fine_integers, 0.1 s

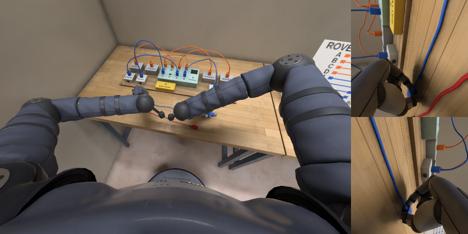R 461 -138 773, -6 -71 -70, 100 -8 0, 3, tips 15 34 124, 16 60 125, 6 44 71, -10 40 63, -21 39 57. L 516 251 773, 12 70 -71, -98 18 0, 4, tips 15 -34 124, 15 -62 125, 7 -44 67, -10 -41 60, -22 -41 54. Base. Camera 117 5 1298, 51 4 -86, 8 -100 0
46132,-13840,77337,18382,16918,-7675,317,1522,3391,12378,1597,5994,12502,634,4423,7094,-997,4012,6273,-2089,3917,5660,51551,25138,77269,-15747,18922,6565,376,1510,-3391,12361,1540,-6165,12494,666,-4369,6730,-974,-4106,5995,-2165,-4058,5398,0,0,0

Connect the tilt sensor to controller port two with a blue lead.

46141,-13829,77333,18382,16918,-7678,0,1615,4502,12033,1746,4959,12151,632,4419,6859,-999,4013,6050,-1991,3900,5416,51561,25157,77237,-15749,18926,6569,56,1523,-3756,12274,1555,-5796,12403,654,-4364,6738,-973,-4204,5899,-2128,-4075,5458,8,0,-2
